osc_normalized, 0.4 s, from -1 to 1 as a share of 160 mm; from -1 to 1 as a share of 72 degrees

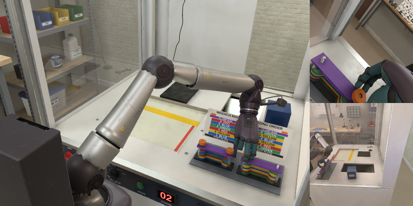R 456 -371 90, 0 0 -100, -97 -23 0, 25, tips 15 26 124, 24 67 125, 6 67 124, -10 43 56, -22 42 51. Base. Camera -337 -417 693, 78 40 -49, 46 -89 1

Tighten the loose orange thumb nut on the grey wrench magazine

[-0.007, 0.003, 0.005, 0.006, -0.002, 0.664, 0.37, 0.000, 0.000, 0.000, 0.000, 0.000, 0.000, 0.000, 0.005, 0.006, 0.003, -0.015, 0.028, 0.002, -0.015, 0.023, 0.000, 0.000, 0.000]
